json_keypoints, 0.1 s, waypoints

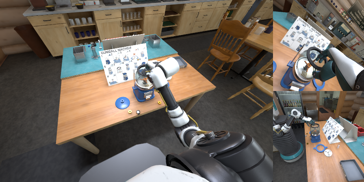R 507 -331 268, 26 -4 -97, 95 -16 26, 37, tips 16 21 125, 24 73 126, 6 73 125, -10 40 66, -21 39 60. Base. Head -25 48. Camera 84 -37 711, 57 -28 -77, -42 -91 2
{"arm": {"points": [476.2, -326.1, 384.0, 479.8, -326.6, 260.7, 534.1, -335.5, 275.5], "thumb": [15.6, 21.2, 124.7], "index": [23.6, 73.4, 125.7], "middle": [6.5, 72.8, 125.4], "ring": [-9.7, 40.0, 66.0], "little": [-21.0, 38.7, 59.7]}, "base": [0.0, 0.0, 0.000], "head": [-0.435, 0.838]}

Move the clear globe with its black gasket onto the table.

{"arm": {"points": [476.5, -326.0, 375.2, 483.1, -326.8, 252.9, 529.6, -334.4, 265.2], "thumb": [16.0, 29.9, 122.7], "index": [23.1, 66.7, 124.2], "middle": [6.5, 67.4, 123.9], "ring": [-9.7, 40.9, 65.8], "little": [-20.9, 39.2, 58.8]}, "base": [0.1, -0.2, 0.000], "head": [-0.432, 0.839]}
